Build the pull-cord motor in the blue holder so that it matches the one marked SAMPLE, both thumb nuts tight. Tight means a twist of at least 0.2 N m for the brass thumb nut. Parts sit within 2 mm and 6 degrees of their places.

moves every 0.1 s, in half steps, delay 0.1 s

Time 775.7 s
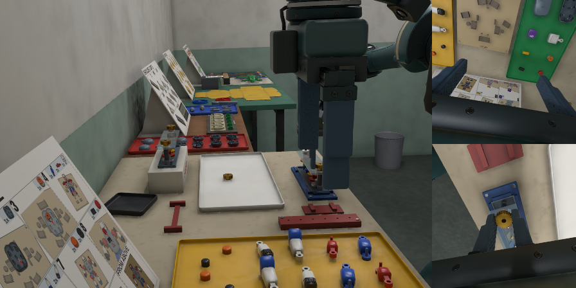C515 R562584519501600499400501508024e606527579 L524529354500600500499500400110e595473327

hold
hold
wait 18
R500500500500510500500
R499500502500540500500
R499500502500568500500
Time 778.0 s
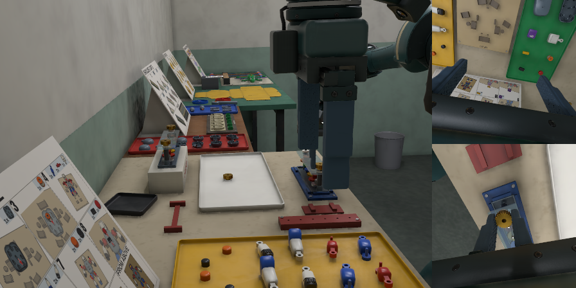C515 R562584519501600499401501514023e606527579 L524529354500600500499500400110e595473327

R500500500500578500500
R500500500500580500500
R500500500500580500500
R500500500500580500500
R500500500500580500500
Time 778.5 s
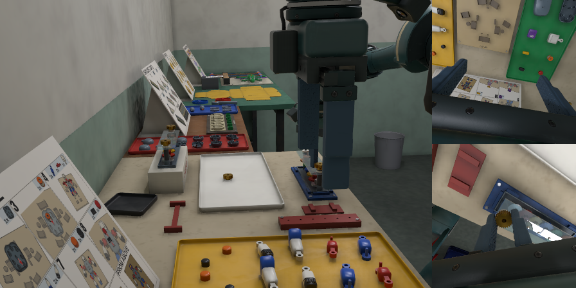C515 R562584519500600499436501577023e607528579 L524529354500600500499500400110e595473327

R500500500500580500500
R500500500500580500500
R500500500500578500500
R502500501500578500500
R502500501500580500500
